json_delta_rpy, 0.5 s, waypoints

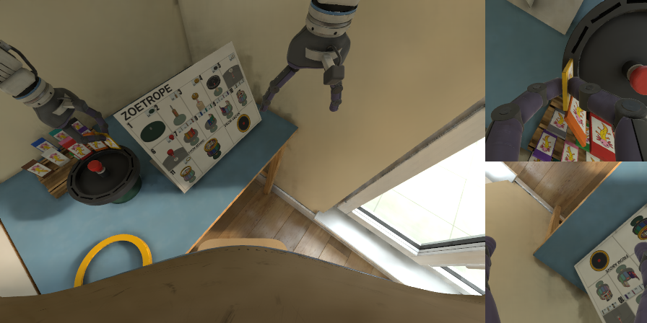R 392 -118 1043, 0 0 -100, 0 100 0, 126, tips 0 -74 146, 0 74 147. L 422 390 908, 10 -19 -98, -98 14 -12, 0, tips 0 8 145, 0 -7 146. Base. Camera 91 2 1329, 50 0 -86, 0 -100 0

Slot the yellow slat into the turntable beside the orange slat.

{"right": {"position": {"x": 0.1, "y": 0.1, "z": 0.0}, "index": {"index_x": 0.0, "index_y": -0.1, "index_z": 0.0}}, "left": {"position": {"x": 0.2, "y": 16.9, "z": -0.3}, "rotation": {"roll": -0.1, "pitch": 0.1, "yaw": 12.3}, "thumb": {"thumb_x": 0.0, "thumb_y": -9.9, "thumb_z": -5.2}, "index": {"index_x": 0.0, "index_y": 17.5, "index_z": -8.9}}}
